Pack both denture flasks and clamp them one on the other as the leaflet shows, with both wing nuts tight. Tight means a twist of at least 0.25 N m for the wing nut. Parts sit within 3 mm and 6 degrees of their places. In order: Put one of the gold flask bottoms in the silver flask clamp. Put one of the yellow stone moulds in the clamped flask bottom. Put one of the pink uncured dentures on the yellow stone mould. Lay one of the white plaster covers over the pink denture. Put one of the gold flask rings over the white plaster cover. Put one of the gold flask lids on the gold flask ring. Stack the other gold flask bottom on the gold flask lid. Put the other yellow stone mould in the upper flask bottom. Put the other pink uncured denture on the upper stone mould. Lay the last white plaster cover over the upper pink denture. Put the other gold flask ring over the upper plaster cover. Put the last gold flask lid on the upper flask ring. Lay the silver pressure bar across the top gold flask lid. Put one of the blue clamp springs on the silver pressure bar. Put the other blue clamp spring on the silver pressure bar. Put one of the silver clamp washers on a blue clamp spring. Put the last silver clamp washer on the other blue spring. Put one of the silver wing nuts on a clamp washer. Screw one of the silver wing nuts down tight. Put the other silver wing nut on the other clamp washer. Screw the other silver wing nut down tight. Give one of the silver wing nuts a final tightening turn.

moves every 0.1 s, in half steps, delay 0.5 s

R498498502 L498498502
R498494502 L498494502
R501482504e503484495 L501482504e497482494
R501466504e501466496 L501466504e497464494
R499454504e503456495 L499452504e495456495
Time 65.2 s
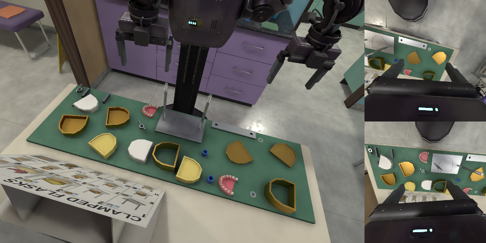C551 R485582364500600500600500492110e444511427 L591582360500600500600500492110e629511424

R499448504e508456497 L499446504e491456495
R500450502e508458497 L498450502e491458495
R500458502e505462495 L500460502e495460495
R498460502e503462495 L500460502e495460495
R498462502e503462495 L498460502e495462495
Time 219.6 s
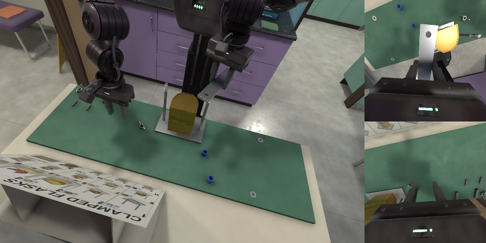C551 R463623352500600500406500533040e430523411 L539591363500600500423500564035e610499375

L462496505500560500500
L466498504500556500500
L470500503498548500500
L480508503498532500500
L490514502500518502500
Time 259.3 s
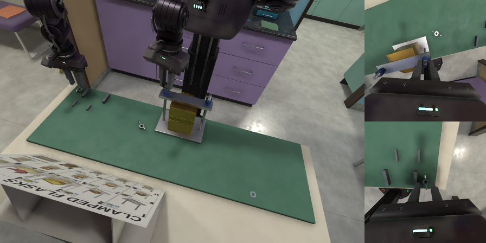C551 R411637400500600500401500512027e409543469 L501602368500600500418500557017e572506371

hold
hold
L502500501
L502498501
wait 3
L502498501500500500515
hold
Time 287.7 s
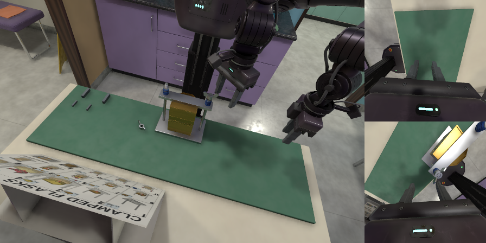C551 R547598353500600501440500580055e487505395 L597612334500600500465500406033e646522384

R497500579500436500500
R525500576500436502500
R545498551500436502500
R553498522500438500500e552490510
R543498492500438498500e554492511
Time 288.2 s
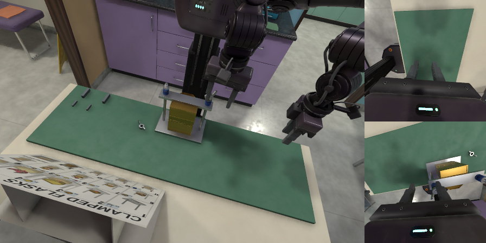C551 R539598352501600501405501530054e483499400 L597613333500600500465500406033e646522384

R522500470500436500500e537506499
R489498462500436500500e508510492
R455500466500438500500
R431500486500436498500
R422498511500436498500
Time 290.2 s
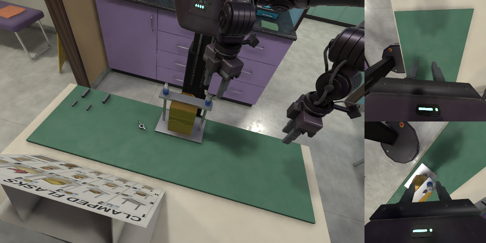C551 R536598362499600501557501418055e487487410 L597613333500600500465500406033e646522384

hold
R497484503
R492470502500504500484
R478466503498522500500
R460470504500540500500
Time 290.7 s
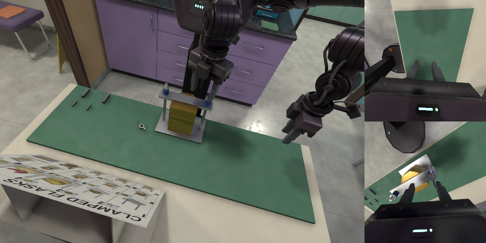C551 R529598358500600500578500437055e483487410 L597612333500600500465500406033e646522384

R445482503500552500500
R436496501500558500500
R435500501500560500500
R435500501500560500500
R437502503500560500500e445520495
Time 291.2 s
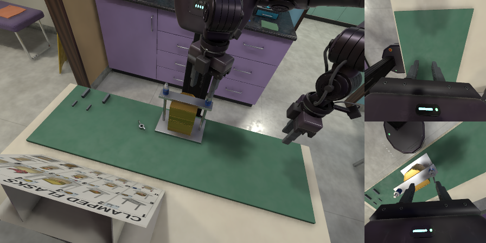C551 R527593358499600500573500431055e481485413 L597612333500600500465500406033e646522384

R437504505500560502500e445524493
R441508502500560502500e447530492
R445514501500560500500e448536490
R447522501500560500500
R451528502500560500500e458538490
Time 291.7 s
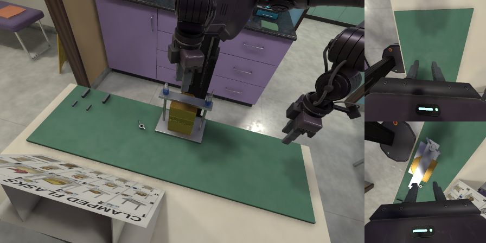C551 R510591358500600500526500404039e467485415 L597612333500600500465500406033e646522384

R457534502500562500500e455548486
R461540501498562500500
R464550503499560502500
R468560506500558502500
R472580503500556500500e470570477
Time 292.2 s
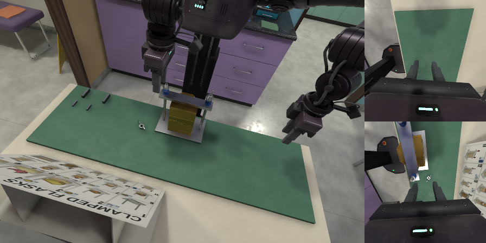C551 R494595358500600501468501405039e451493414 L597612333500600500465500406033e646522384

R476598502500550498500e473582472
R484604504500530500500e485580471
R494598501498510500500e493576473
R500572502
R501542504
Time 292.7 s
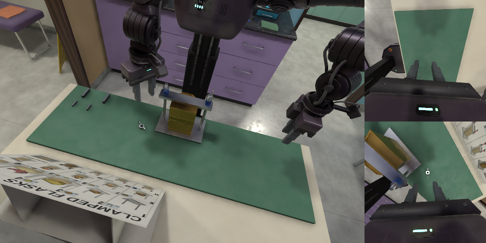C551 R484608359500600501420500439039e441505411 L597612333500600500465500406033e646522384

R499522504
R499512502
hold
R499502502
R499500502
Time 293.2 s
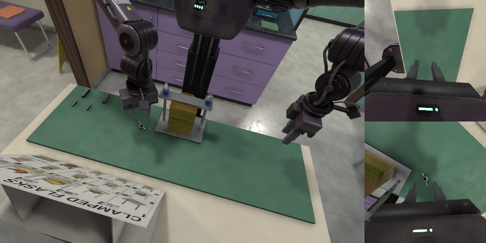C551 R480634358500600501408501461039e437525405 L596613333500600500465500406033e646523384

hold
hold
R499506502
R499516502
R499530502
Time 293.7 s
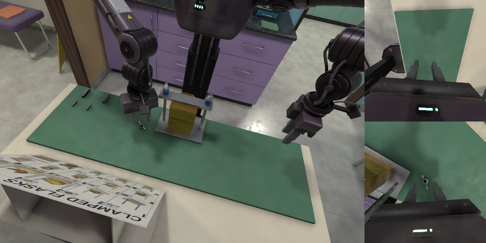C551 R480638358500600501408500461039e437527404 L597612333500600500465500406033e646522384

R499536502
R499532504
R499522504500500500468
R499510502
hold
hold
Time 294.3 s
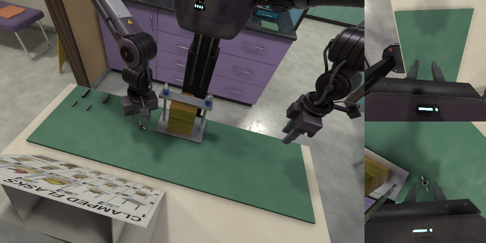C551 R480641358500600501408500461039e438530403 L597612333500600500465500406033e646522384

hold
hold
R499496502
R499486502
R499468502
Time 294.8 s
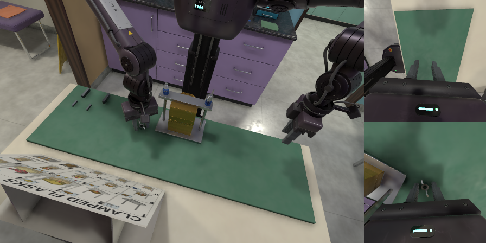C551 R480647359500600501408500461026e438533401 L597612333500600500465500406033e646522384

R499442504
R499416504
R500394502e495442522
R503380503e498436525
R514378509500498500500e504440524
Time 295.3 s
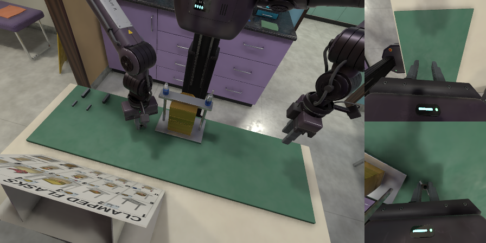C551 R480646359500600501408500461017e438532402 L597612333500600500465500406033e646523384

R529384518500494500500e511444520
R545390526502492500500
R559402531502492500500e533442510
R565424531502492501500e543442506
R563446530500492502500e539460499
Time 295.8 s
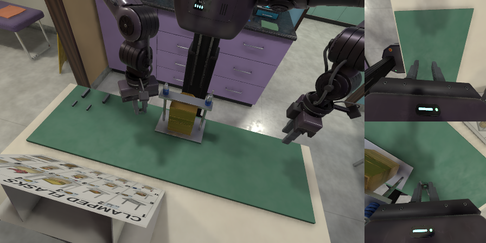C551 R480621359500600500408500461017e435519408 L597612333500600500465500406033e646522384

R542482521e523486492
R519512512501498498500
R505520505
R499518502
R499512502
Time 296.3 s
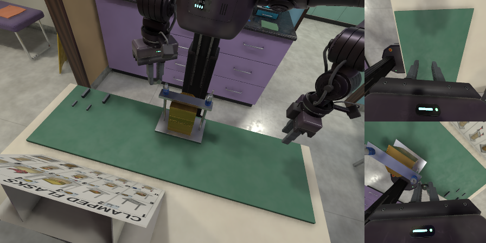C551 R494593365500600500411500455017e441502414 L597612333500600500465500406033e646522384

R501506504498500500500
R501502504
R499502504
hold
hold
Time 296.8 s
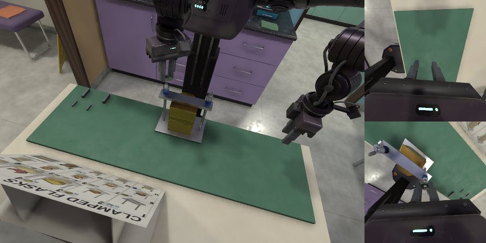C551 R500594367500600501412501452017e444502412 L596612333500600500465500406033e646522384

hold
R499498502
hold
R499504502
R499508502
